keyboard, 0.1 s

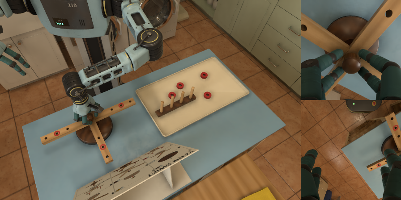R -528 582 526, 0 100 0, 100 0 -6, 112, tips 19 -66 131, 19 66 131, -19 66 131, -19 -66 131. L -255 780 430, 0 100 0, -43 0 -90, 25, tips 18 21 131, 19 -21 131, -19 -21 131, -19 21 131. Base. Camera 1689, 0 83 55, 100 -1 0

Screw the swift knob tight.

L> q12
